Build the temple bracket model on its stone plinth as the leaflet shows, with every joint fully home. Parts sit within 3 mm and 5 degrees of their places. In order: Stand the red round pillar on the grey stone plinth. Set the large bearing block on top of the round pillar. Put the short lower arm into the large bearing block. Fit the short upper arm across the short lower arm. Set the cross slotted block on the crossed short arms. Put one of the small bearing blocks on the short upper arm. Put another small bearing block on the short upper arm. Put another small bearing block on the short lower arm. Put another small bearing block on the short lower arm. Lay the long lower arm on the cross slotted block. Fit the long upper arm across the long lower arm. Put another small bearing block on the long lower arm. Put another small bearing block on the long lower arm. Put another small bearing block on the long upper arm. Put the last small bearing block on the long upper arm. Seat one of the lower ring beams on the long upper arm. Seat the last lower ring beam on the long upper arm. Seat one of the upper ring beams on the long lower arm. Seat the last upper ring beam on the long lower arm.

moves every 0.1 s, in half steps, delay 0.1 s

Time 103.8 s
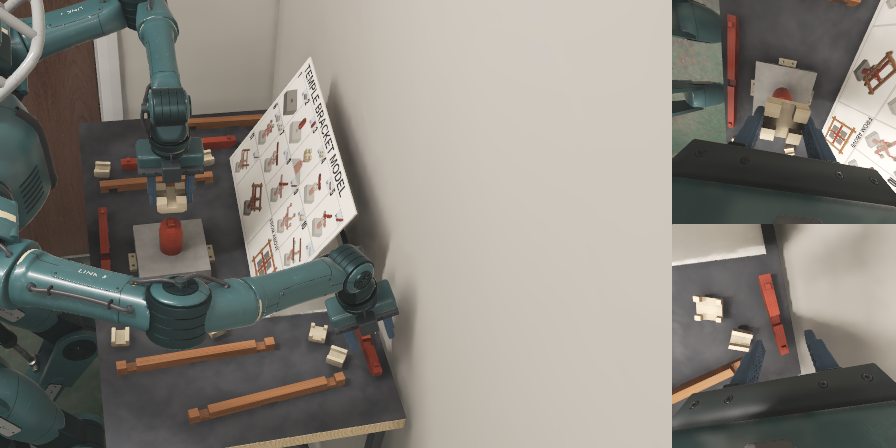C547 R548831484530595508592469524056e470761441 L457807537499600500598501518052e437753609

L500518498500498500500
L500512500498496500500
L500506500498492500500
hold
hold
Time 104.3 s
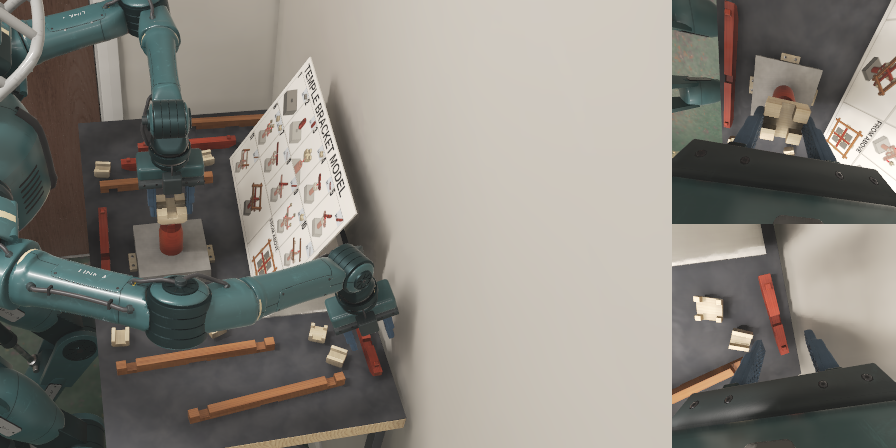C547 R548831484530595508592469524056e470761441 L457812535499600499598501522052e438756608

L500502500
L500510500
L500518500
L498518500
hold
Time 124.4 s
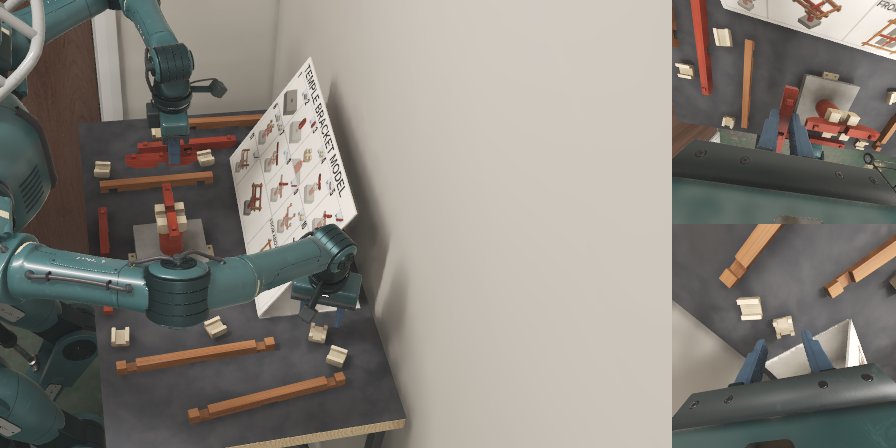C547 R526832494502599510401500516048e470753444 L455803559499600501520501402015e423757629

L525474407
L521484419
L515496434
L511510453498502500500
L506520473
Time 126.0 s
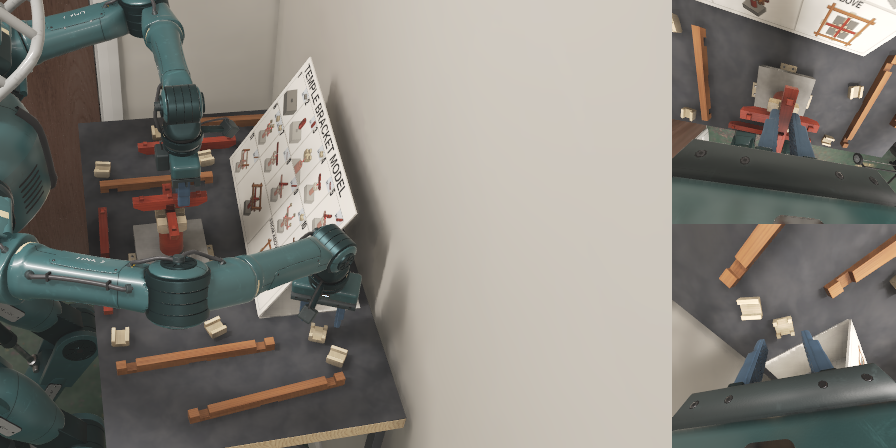C547 R526832494502599510401500516048e470753444 L462804536499600500523501403015e438755607

L500500498500502500500
hold
hold
hold
L500502500
L500506500
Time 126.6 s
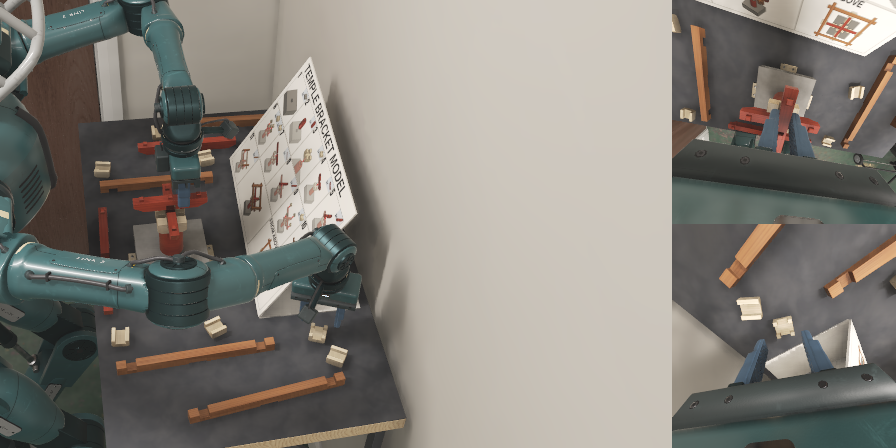C547 R526832494502599510401500516048e470753444 L462804536499600500523501403015e438754607

L502506502
L502504502
hold
hold
hold
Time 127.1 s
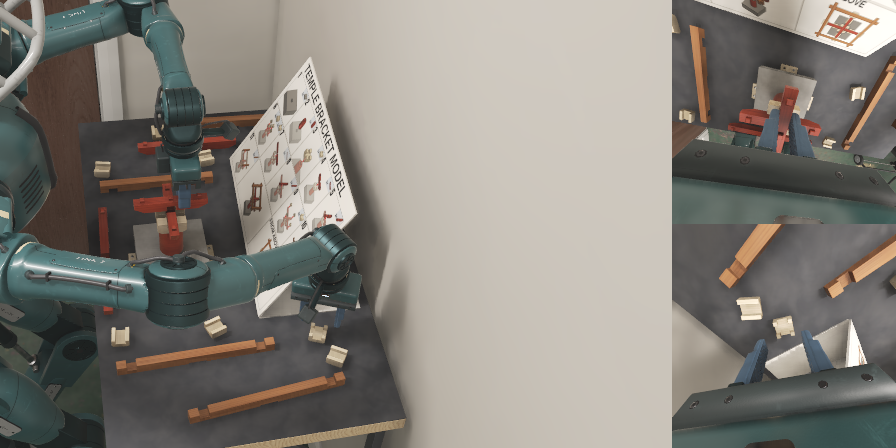C547 R526832494502599510401500516048e470753444 L462806536499600500523501403015e438755608

hold
L498502498
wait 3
L500504502
L500516500
L500534500
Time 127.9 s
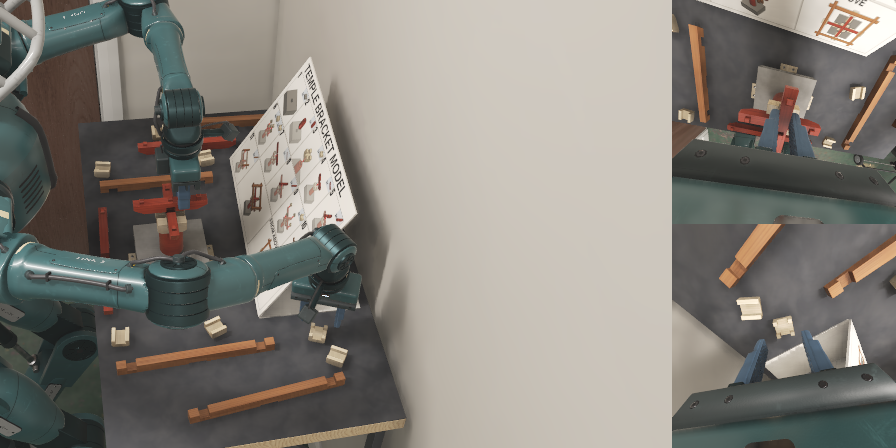C547 R526832494502599510401500516048e470753444 L462806536499600500523501403015e438755607

L500534500
L500520502
hold
hold
R500510500 L500500500500500500514
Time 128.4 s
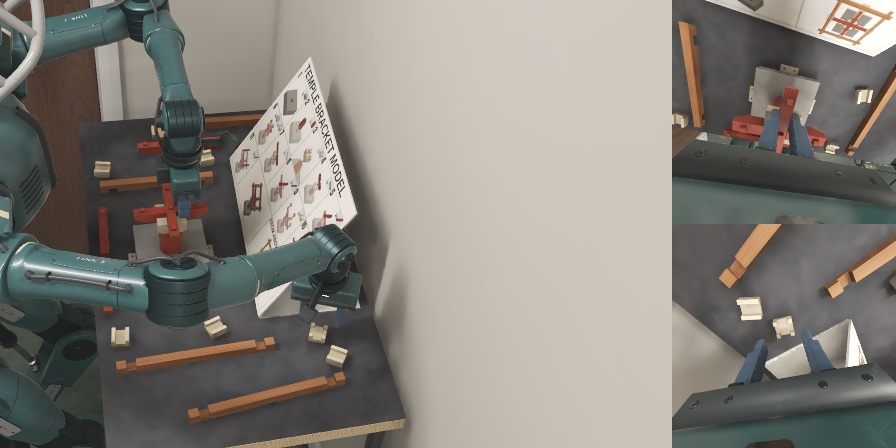C547 R526832494502599510401500516048e470753444 L462812536499600500523501403015e439758608

R500520500 L500500500500500500513
R500532502
R502538502500502500500 L500498500
R502536500 L500486500
R500530498 L500474498
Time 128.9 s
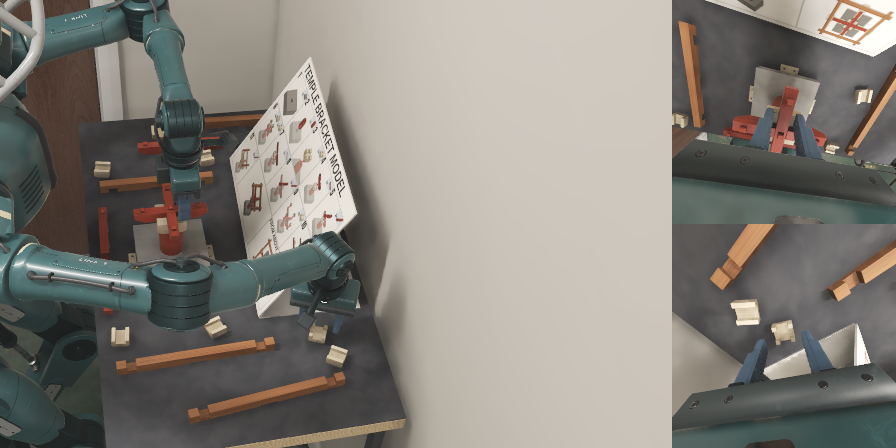C547 R526838495502599510401500517048e470756445 L462812536499600500523501403028e439758608

R498520498 L500468498e499478496
R498514500 L500468500e499478496
R500508500 L500476502e498484498
R500506502 L500486502
L500494500
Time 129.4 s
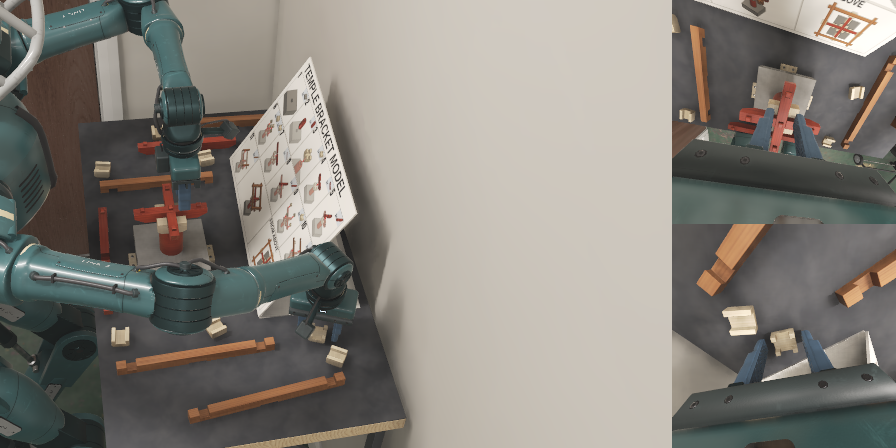C547 R526843495502599510401500517048e471759445 L462805536499600500523501403028e438754607

hold
hold
hold
R498500500500500500477 L500492508500500500514
L501484521500498500500
L503486542500496500500
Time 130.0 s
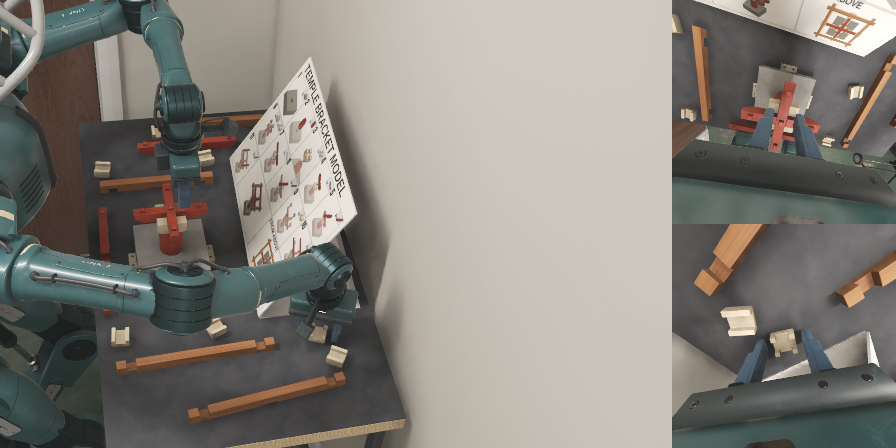C547 R526843495502599510401500517044e471759445 L462803536499600500523501403032e438753608

L506496563500496500500
L508508584500496500500
L510518599500494500500
R500492500500500500493 L509528605500494500500
R500482500500500500504 L507534604502494500500
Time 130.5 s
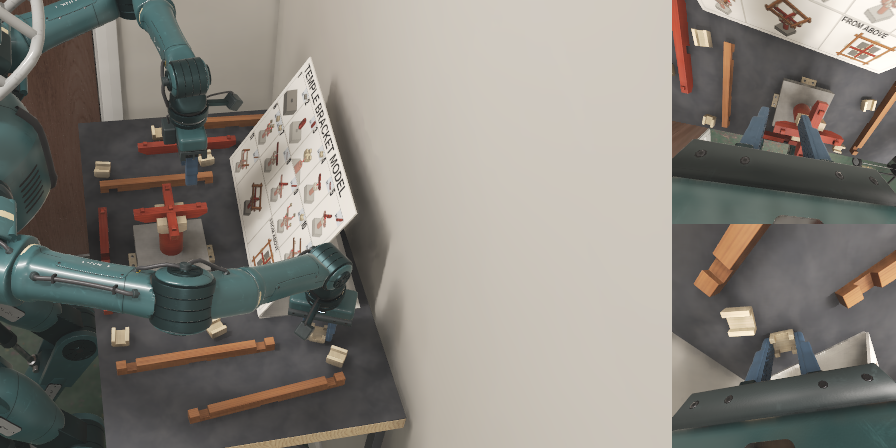C547 R526843495502599510401500517030e471759445 L463803554499600500527500404042e430755621

R502464498 L503538601502492500500
R502452498 L504542599500492500500e443520553
R500452498 L506544600500494500500e442518548
R498464500 L508546598500494500500e446520541
R498478500 L508550590500494500500
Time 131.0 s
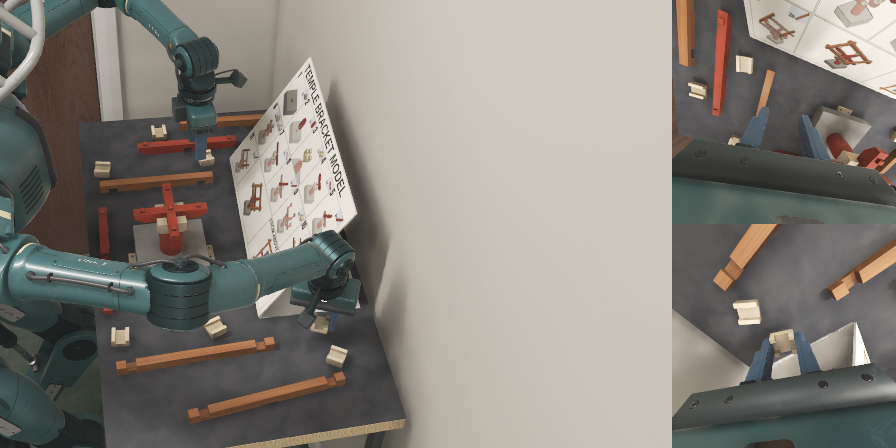C547 R526834494502599510401500517030e470755444 L465813580499600500532500405042e415761637

R500486500 L506556579500494500500
L504554564502494500500
L504546552
L503536533500498498500
L501530521500498498500
